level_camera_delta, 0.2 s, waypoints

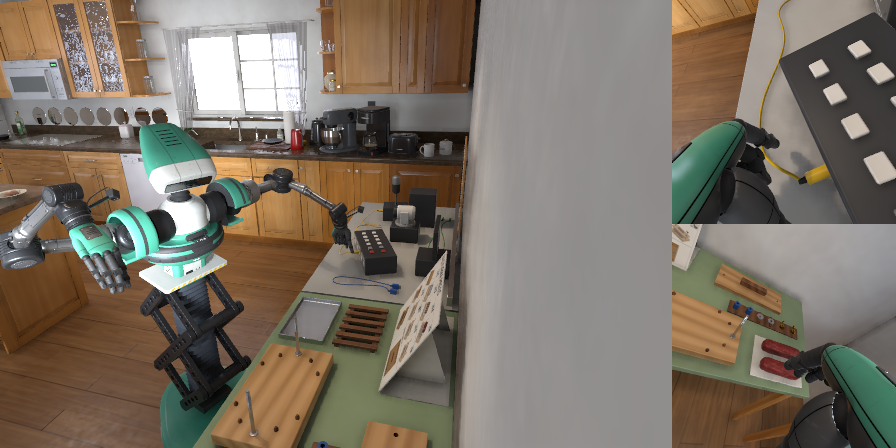R -550 480 871, 0 100 0, 80 0 -60, 96, tips 15 -12 123, 21 106 124, 4 106 125, -13 107 122, -28 104 102. L 32 832 1716, 25 95 -20, 18 -25 -95, 72, tips 15 12 123, 15 -106 123, 7 -44 74, -10 -40 66, -22 -39 60. Base. Camera 899, -1 38 92, 100 3 0

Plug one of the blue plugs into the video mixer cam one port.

R500500500500500500500 L516450466507510490482t500487501i500514502m500500500r500500499l501500499 B500500500
